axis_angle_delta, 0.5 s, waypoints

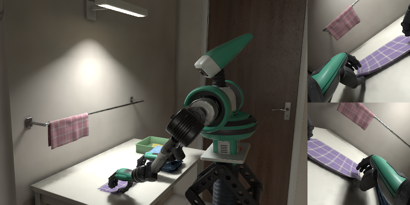R 373 121 845, 46 7 -88, 89 -5 46, 31, tips 15 24 124, 21 70 125, 4 70 125, -13 71 122, -28 73 109. L 382 331 845, 45 -10 -89, -89 7 -45, 32, tips 15 -24 124, 21 -70 125, 4 -70 126, -13 -70 121, -28 -72 109. Base. Camera -242 1321 1414, 42 -90 -15, -91 -42 1

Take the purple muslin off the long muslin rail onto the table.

right position: -2.2 0.3 0.7; gripper: 3.2; thumb: 0.0 -0.1 0.0; index: 0.0 0.1 0.0; middle: 0.0 0.0 0.0; ring: 0.0 0.0 0.0; little: 0.0 0.0 0.0
left position: -2.2 0.1 0.7; gripper: 3.2; thumb: 0.0 0.2 0.0; index: 0.0 0.0 0.0; middle: 0.0 -0.1 0.0; ring: 0.0 0.0 0.0; little: 0.0 0.0 0.0
base: 0.0 0.0 0.0
